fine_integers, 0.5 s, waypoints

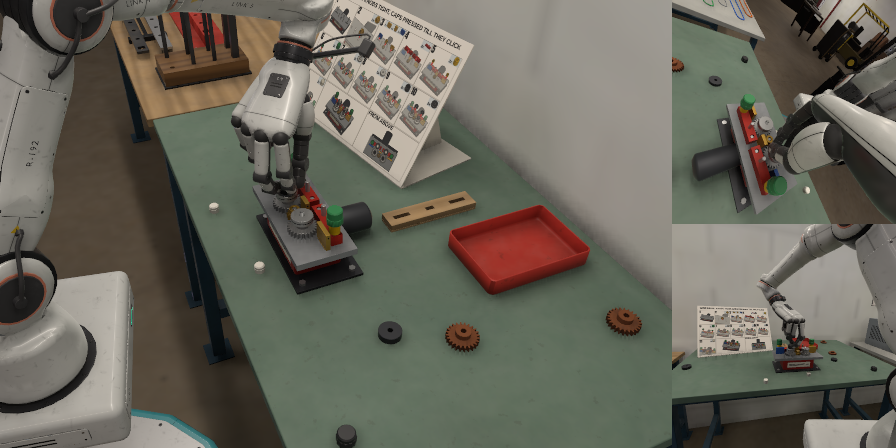R 474 203 125, 0 -1 -100, -60 -80 0, 0, tips 38 60 173, 33 78 177, 7 83 177, -15 61 79, -31 59 72. Base. Camera 359 -676 755, 17 75 -64, 98 -22 0
47415,20312,12539,29769,-9831,99,0,3790,6011,17314,3347,7813,17682,742,8305,17700,-1466,6127,7936,-3121,5949,7227,0,0,0

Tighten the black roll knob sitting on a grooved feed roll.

47090,20508,12511,27768,-14666,-4,35,2512,7984,16572,3118,6718,17281,843,6996,17163,-1463,6116,7915,-3052,5940,7229,-3,-18,-2
